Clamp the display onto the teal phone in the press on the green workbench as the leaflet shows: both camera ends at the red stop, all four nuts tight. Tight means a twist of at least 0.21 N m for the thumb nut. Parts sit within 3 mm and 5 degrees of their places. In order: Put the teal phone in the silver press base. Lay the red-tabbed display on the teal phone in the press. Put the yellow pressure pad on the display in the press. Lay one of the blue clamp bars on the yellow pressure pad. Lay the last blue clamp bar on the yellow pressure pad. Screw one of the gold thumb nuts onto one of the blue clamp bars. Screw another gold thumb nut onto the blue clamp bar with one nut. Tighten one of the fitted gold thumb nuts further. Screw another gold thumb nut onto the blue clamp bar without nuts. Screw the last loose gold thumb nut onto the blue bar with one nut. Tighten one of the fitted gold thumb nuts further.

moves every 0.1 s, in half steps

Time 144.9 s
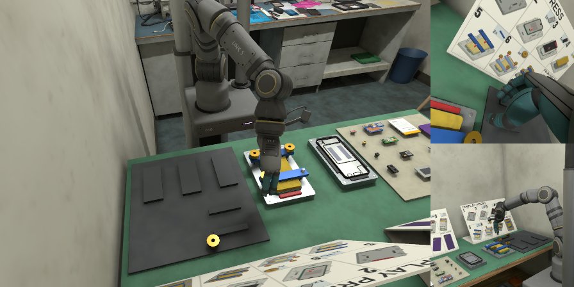C541 R526616341500600501485501401031t513517604i518561605m503561605e491548434

R435498450498452501500t500498500i500502500m500502500
R435498450500450500500
R435500450500450500500i500502500m500502500e423544468
R432500450499450498500
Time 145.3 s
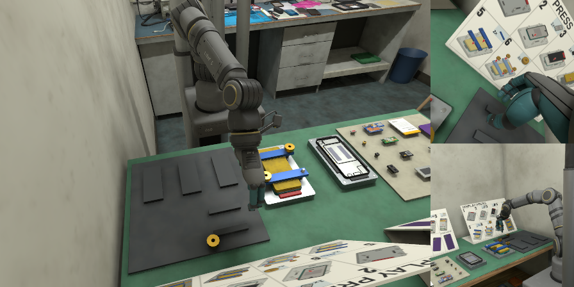C541 R516616333499600501512501401035t512516604i518563605m503563605e481552429

R432500450499452498500t500498500
R432498450499452498500i500501500m500501500
R435498450500450500500i500501500m500501500
R435500450500450500500m500501500
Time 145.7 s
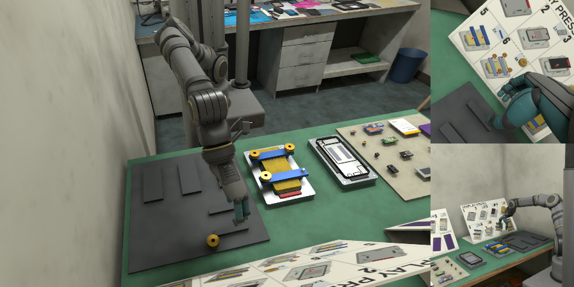C541 R506616325500600501538501407037t512514604i518564605m503564605e471563423

R437506454500452500500t500499500i500501500m500501500
R447522461499460498500
R458538472497470500500
R476550484
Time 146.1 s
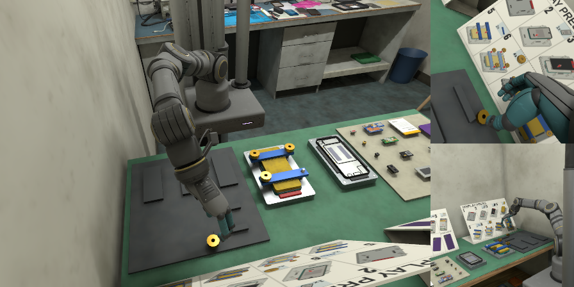C541 R497618319500600501558500419039t512514604i518565605m503565605e469576416

R488552492
R495538497
hold
hold
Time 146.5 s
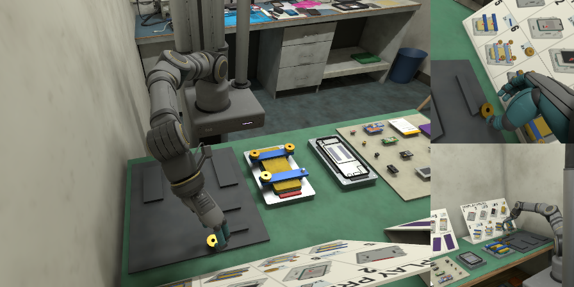C541 R495625318500600500561500421039t512514604i518565605m503565605e468579414

R500502500
hold
hold
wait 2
R500512500
